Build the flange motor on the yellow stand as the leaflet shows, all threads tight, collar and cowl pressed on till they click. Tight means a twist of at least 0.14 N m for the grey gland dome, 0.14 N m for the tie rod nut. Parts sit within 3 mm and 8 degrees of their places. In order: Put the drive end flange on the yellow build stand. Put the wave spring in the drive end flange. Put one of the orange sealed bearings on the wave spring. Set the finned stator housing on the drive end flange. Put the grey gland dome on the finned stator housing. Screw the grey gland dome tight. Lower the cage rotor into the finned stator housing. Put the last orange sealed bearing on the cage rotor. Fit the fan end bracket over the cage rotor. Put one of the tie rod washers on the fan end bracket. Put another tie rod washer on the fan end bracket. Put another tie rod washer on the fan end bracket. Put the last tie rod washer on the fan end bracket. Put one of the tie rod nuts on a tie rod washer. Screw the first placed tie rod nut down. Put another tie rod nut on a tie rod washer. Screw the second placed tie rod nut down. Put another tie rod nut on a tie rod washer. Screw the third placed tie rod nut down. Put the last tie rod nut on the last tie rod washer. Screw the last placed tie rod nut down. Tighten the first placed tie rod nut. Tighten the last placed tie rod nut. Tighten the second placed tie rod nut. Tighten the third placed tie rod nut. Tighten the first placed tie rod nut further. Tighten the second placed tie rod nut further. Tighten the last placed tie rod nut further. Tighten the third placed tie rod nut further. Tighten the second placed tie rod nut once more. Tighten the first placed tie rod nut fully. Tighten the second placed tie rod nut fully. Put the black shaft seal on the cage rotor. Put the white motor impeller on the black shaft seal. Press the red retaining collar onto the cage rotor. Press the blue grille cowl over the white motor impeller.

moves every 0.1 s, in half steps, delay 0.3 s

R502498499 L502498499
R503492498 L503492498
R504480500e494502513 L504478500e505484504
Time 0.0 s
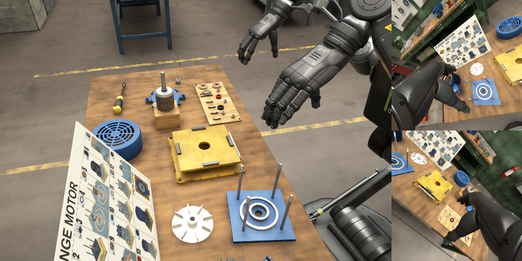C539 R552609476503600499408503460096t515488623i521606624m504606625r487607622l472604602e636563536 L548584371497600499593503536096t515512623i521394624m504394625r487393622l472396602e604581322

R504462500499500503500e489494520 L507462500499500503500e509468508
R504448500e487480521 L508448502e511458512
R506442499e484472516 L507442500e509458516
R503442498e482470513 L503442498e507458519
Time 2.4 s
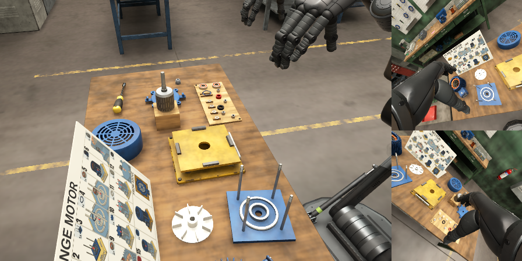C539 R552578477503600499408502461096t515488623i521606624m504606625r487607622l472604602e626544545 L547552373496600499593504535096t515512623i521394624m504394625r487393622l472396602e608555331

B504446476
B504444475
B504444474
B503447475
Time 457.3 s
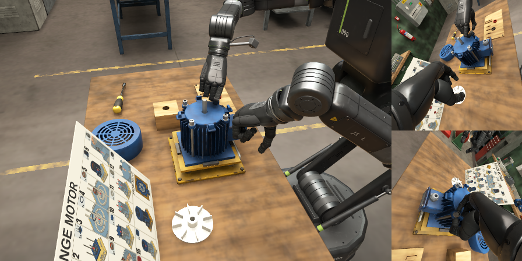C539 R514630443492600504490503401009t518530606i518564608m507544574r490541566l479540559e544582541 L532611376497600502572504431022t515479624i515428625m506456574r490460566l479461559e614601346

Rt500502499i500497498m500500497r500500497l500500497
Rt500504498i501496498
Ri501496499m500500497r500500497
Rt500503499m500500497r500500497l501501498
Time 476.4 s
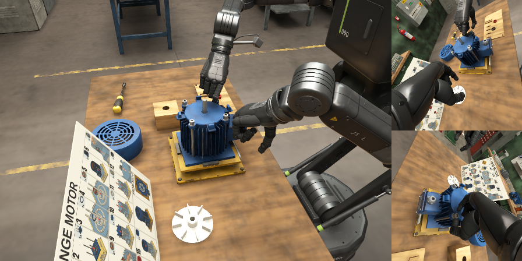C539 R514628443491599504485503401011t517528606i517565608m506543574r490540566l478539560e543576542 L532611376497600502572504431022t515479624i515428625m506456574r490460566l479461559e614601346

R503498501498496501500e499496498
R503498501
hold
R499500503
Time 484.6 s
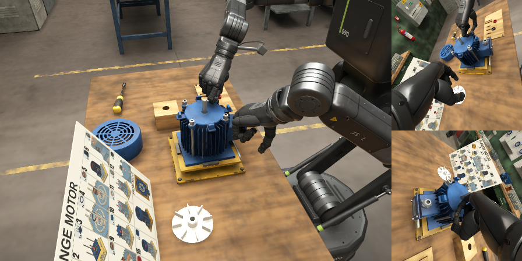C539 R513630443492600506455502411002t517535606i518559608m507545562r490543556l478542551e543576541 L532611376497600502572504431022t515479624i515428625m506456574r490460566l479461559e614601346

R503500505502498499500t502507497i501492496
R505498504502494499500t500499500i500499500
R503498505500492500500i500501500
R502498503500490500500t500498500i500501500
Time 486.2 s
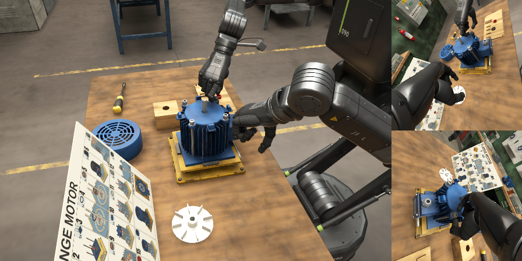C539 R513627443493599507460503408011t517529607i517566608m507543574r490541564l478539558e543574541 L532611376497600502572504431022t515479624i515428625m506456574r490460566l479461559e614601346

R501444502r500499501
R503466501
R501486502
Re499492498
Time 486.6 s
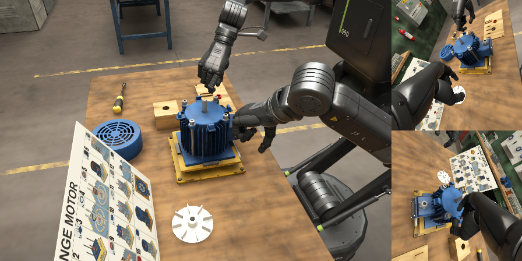C539 R513617444492599507460503408011t517529607i517566608m507543574r490541565l478539559e543570541 L532611376497600502572504431022t515479624i515428625m506456574r490460566l479461559e614601346

hold
hold
hold
Rt501497504i499504506
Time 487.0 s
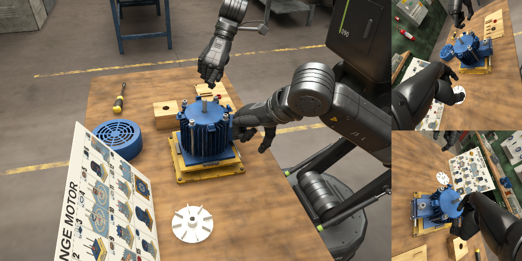C539 R513616444492599507460503408011t517529607i517566608m507543574r490540566l478539559e543568541 L532611376497600502572504431022t515479624i515428625m506456574r490460566l479461559e614601346

Rt501487514i498516515
Rt502472517i498530516
Rt500467512i499533508
Rt497473503i500522501
hold
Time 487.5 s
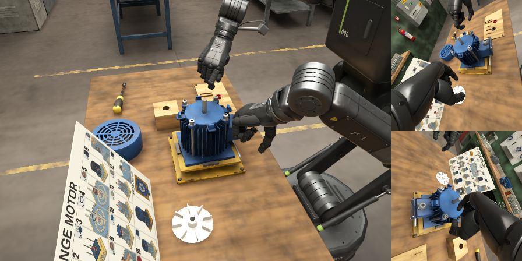C539 R513616444492599507460503408018t518525612i516572616m507543574r490540566l478539559e543568541 L532611376497600502572504431022t515479624i515428625m506456574r490460566l479461559e614601346

Rt497493499i500503500
hold
Rt500499500
R501496502t500504501i500498501
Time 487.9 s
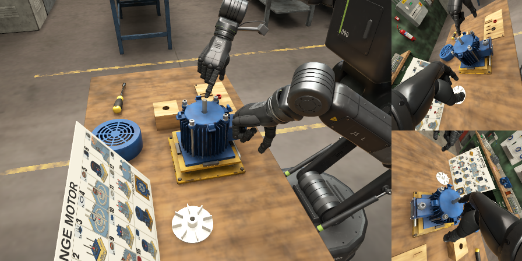C539 R513616444493599507460503408069t516490624i515605624m507544574r490540566l478539559e543568541 L532611376497600502572504431022t515479624i515428625m506456574r490460566l479461559e614601346

R493486500498498501500t500506502i500497501
R482478497497496499500t500513503i500489503m500500498r500500498l501500499
R466482494497494495500t500505501i500496501m500500501r500500501l501500501
R456494491498494492500t500507500i500493500r500500501
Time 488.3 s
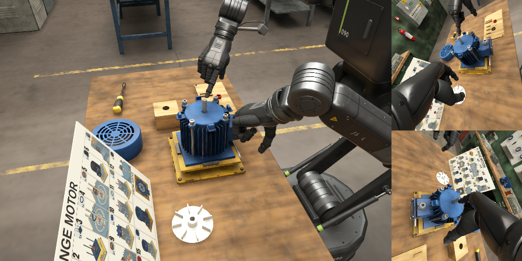C539 R513616444493599507460503408069t515489623i515603625m507544574r490540566l478539559e543568541 L532611376497600502572504431022t515479624i515428625m506456574r490460566l479461559e614601346

R454504492496494493500t500507499i500494499
R460506491497494495500t500508499
R465506492498494497500t500508499i500493499
R468508493498494497500t500510500i500490500
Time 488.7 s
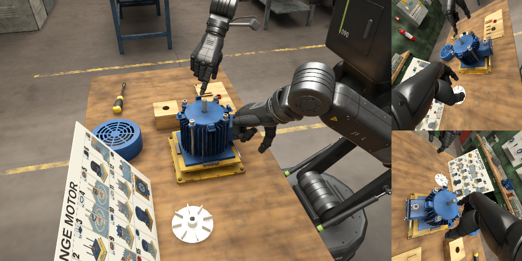C539 R507613442495600505464503407056t515498625i515595627m507543574r490540566l479539560e542568538 L532611376497600502572504431022t515479624i515428625m506456574r490460566l479461559e614601346

R469512495498496497500t500511500i500489500
R469512495497496495500t500511500i500489500
R469514495497496495500t500509500i500488500
R469520495498496497500t500509500i500487500
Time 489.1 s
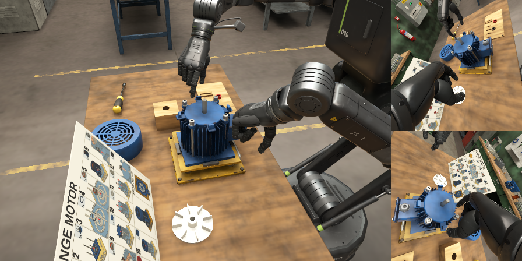C539 R498616439499600503468503405037t515511625i515583626m507543575r490540566l479539560e541572532 L532611376497600502572504431022t515479624i515428625m506456574r490460566l479461559e614601346

R476524495499496498500t500509500i500489500
R487524498t500509500
R496516500t501508498i501490497m500500499r500500499l500500499
Rt502518494i503480493m500500497r500500497l500500497
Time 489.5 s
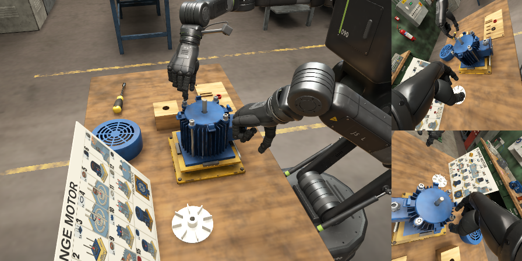C539 R492619438503600502471503404018t515523625i515568626m507543575r490540566l479539560e541575526 L532611376497600502572504431022t515479624i515428625m506456574r490460566l479461559e614601346

Rt500499500i499500500m499500500r499500500l500499500
R502496503t500504500i500498500m500500499r500500499l500500499
Rt499492503i498512504m500500501r500500502l500500501
Rt499496501m500500501l500500501
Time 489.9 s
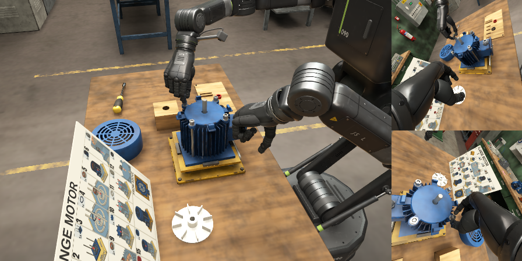C539 R491623437503600502472503404000t516537621i517552622m507544573r490540565l479539558e541576525 L532611376497600502572504431022t515479624i515428625m506456574r490460566l479461559e614601346

hold
Ri500502500
hold
hold
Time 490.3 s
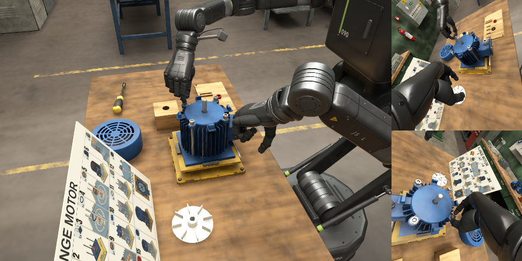C539 R491622437503600502472503404007t515531624i515562626m506544574r490540566l479539559e541576525 L532611376497600502572504431022t515479624i515428625m506456574r490460566l479461559e614601346

hold
R511510498
R519518496e500504504
R519516510e501502518
R514504524
R500500523
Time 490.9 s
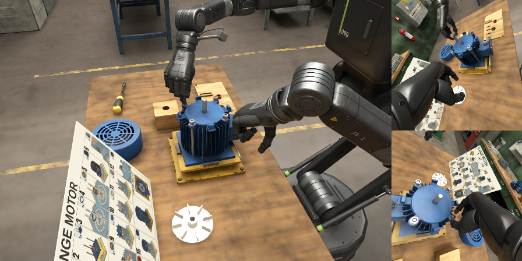C539 R492624437503600502472503404008t515530624i516563625m506544575r490540566l479539560e541577525 L532611376497600502572504431022t515479624i515428625m506456574r490460566l479461559e614601346

R487498510
R478498506
R475498510
R476498518i498498499
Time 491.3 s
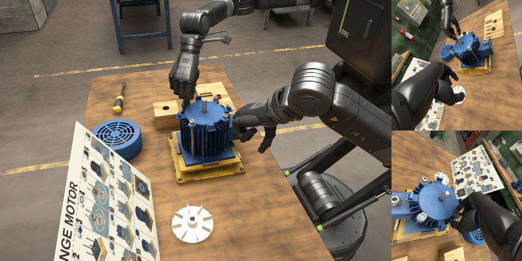C539 R494625439503600502472503404009t515530624i516563626m506544575r490540566l479539560e541577528 L532611376497600502572504431022t515479624i515428625m506456574r490460566l479461559e614601346

R480498518
R480498489i499494499
R483498454i500494499
R497498455i500499500
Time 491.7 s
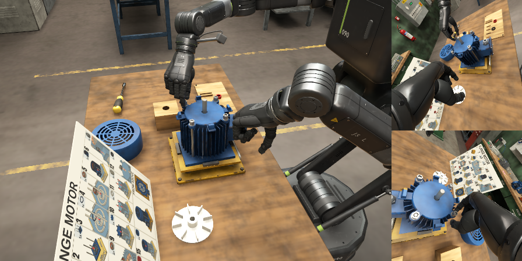C539 R489625440503600502472503404011t515530624i515568626m506544575r490540566l479539560e541577527 L532611376497600503572504431022t515479624i515428625m506456574r490460566l479461559e614601346

R512498481
R522496501t502501500
R523496500t504502500i500501500
R526496492t506502500
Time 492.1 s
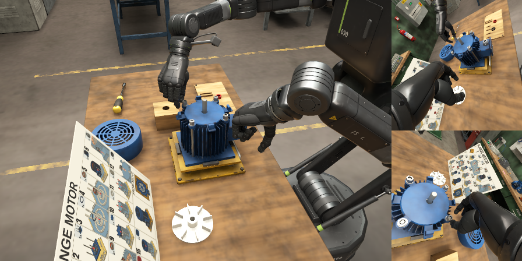C539 R486625434503600502472503404009t513529624i515562625m506544575r490540566l479539560e541577518 L532611376497600502572504431022t515479624i515428625m506456574r490460566l479461559e614601346

R525496488t507504500
R528498512t509506500
R522498543t507509499e502500556
R505500545t502504499e503498545
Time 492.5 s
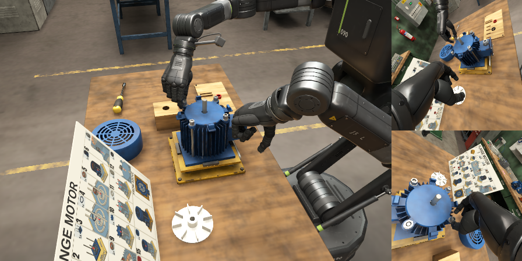C539 R489625435503600502472503404012t510526624i515563625m506544575r490540566l479539560e541577521 L532611377497600502572504430022t515479624i515428625m506456574r490460566l479461559e614601346

R490498522t498500500e501496509
R482500508t497498501
R478498510t497498500
R479498516i499496499
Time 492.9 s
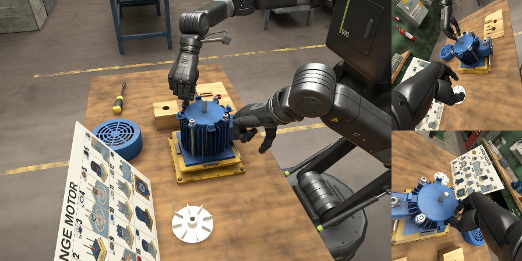C539 R493625439502600502472502404007t518533624i515565626m506544575r490540566l479539560e542577529 L532611376497600503572504431022t515479624i515428625m506456574r490460566l479461559e614601346

R482500517i499494499
R480500489i500493499
R480498456i501493499
R496496456i500499500
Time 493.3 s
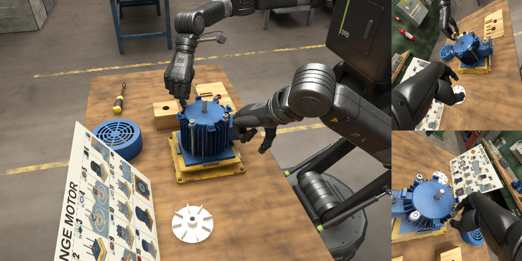C539 R489625440503600502472503404010t515531624i515568626m506544575r490540566l479539560e541577527 L532611376497600503572504431022t515479624i515428625m506456574r490460566l479461559e614601346

R513498483i500502500
R523498500
R526498501
R526496492t506501501
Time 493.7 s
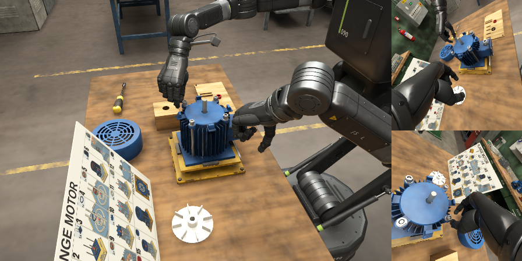C539 R486626435503600502472503404007t514530624i516561625m506544575r490540566l479539560e541577518 L532611376497600502572504431022t515479624i515428625m506456574r490460566l479461559e614601346

R525496488
R526496513t508505500
R521496545t506508499
R505498545t502504499
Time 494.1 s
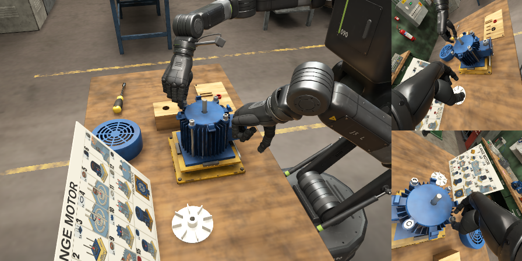C539 R489626435503600502472503404012t510527624i516563625m506544575r490540566l479539560e541577521 L532611377497600502572504430022t515479624i515428625m506456574r490460566l479461559e614601346

R490498519t498500499
R481498507t497499500e500494488
R476498511
R477498520i499496499
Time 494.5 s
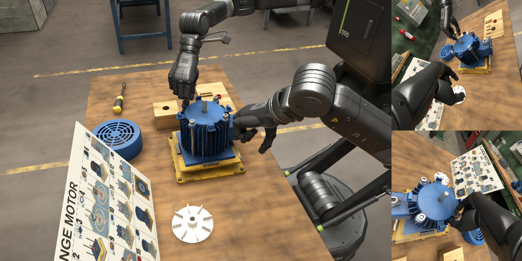C539 R493625439503600502472502404008t518532624i516566626m506544575r490540566l479539560e541578528 L532611376497600502572504431022t515479624i515428625m506456574r490460566l479461559e614601346

R481500520i499494499
R481502488i500492499
R484502452i500493499
R498500453i500499500
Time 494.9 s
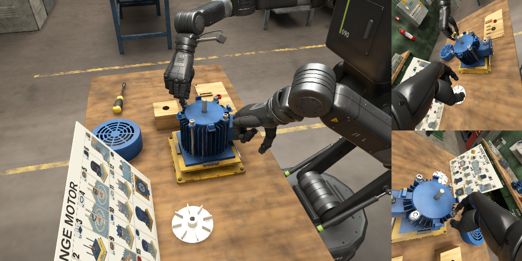C539 R489625440503600502472503404010t515531624i515568626m506544575r490540566l479539560e541577527 L532611376497600503572504431022t515479624i515428625m506456574r490460566l479461559e614601346

R512496481i500502500
R521496500
R523496500t504501500
R525496490t506502500
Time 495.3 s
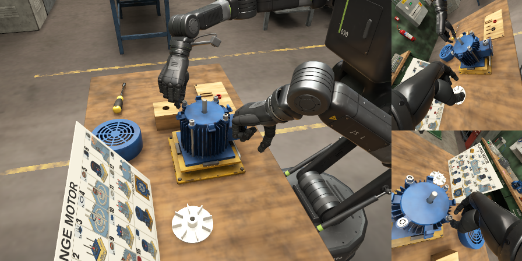C539 R486626435503600502472503404007t514530625i516560625m506544575r490540566l479539560e542577518 L532611377497600502572504431022t515479624i515428625m506456574r490460566l479461559e614601346

R525496488t507503500
R529496514t508505499
R523496544t507508498e502498559
R504498544t502504499e502496543
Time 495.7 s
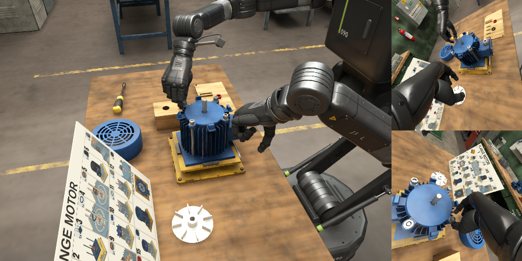C539 R490626434503600502472503404013t510525625i516562625m506544575r490540566l479539560e541577521 L532611377497600502572504430022t515479624i515428625m506456574r490460566l479461559e614601346

R490498519t498500500
R482502506
R480502509
R480502518
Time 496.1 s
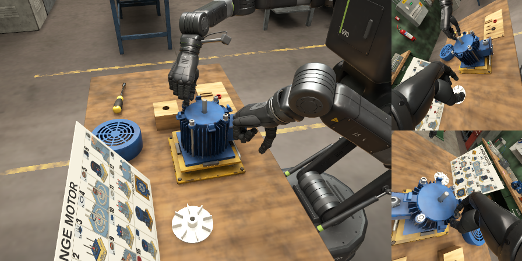C539 R493625439503600501472502404007t518532624i516564625m506544575r490540567l479539560e541577528 L532611376497600502572504431022t515479624i515428625m506456574r490460566l479461559e614601346

R481504520
R477504492
R480500454
R488494451
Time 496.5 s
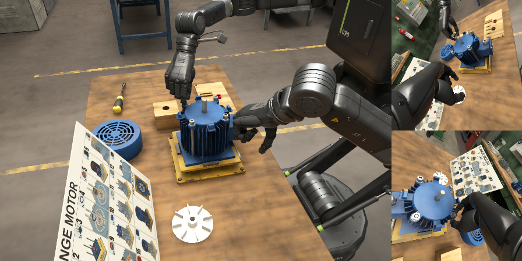C539 R489625440502600502472502404009t516531624i516566626m506544575r490540567l478539560e541577527 L532611376497600503572504431022t515479624i516428625m506456574r490460566l478461559e614601346

hold
hold
R503498505498500501500t501500500
hold
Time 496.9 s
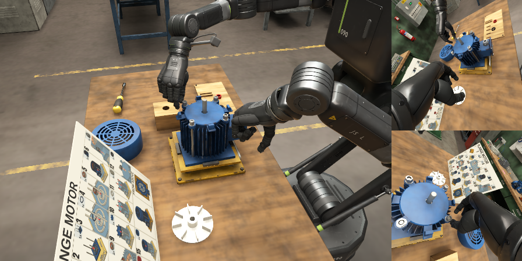C539 R486626434503600502472503404008t515530624i516563625m506544575r490540567l479539560e542577517 L532611376497600502572504431022t515479624i515428625m506456574r490460566l479461559e614601346

R511496503
R519496505
R525496504t503500501
R527498498t505499501
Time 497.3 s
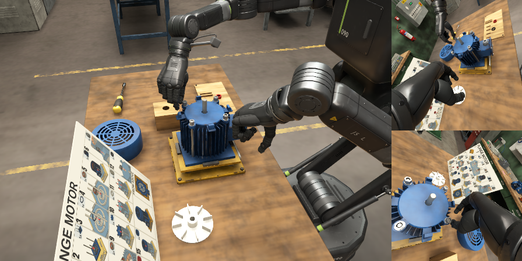C539 R486626434503600502472502404008t514531624i516563625m506544575r490540567l479539560e542577518 L532611377497600502572504431022t515479624i515428625m506456574r490460566l479461559e614601346

R527496491t508498501
R529496490t511497501
R535496517t515499501
R531496547t510504500e501496562
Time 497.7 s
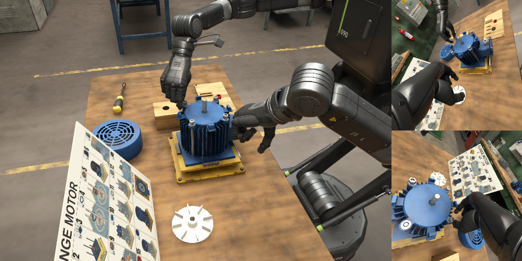C539 R488626434502600502472502404006t507532624i516563625m506544575r490540567l479539560e541577521 L531611376497600502572504431022t515479624i515428625m506456574r490460566l479461559e614601346

R508498546t500503500
R490498522t496501500
R480498505
R474498508i499500500
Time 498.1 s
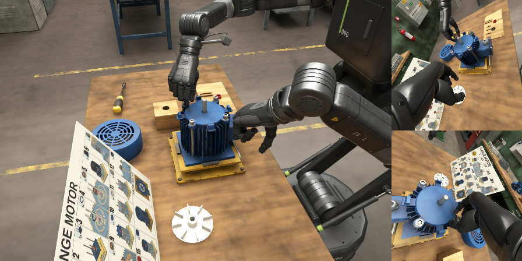C539 R494625439502600502472502404009t519529625i516563625m506544575r490540567l479539560e541576530 L532611376497600503572504431022t515479624i515428625m506456574r490460566l479461559e614601346

R472498516i498502501
R470498520i498504501
R462498494i498505501
R455498466i496505501
